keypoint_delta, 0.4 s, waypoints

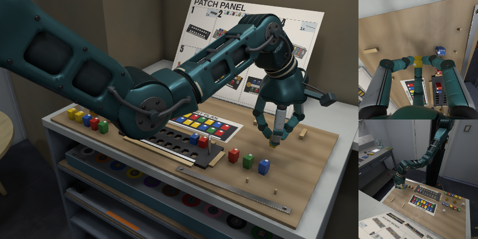R 210 395 600, 0 100 -1, -96 0 -28, 15, tips 0 -18 152, 15 9 152, -11 6 150. Base. Camera 464, 0 51 86, 100 0 0

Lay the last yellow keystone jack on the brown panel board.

R502533498488499498516500506t501511495i487489492m508496496
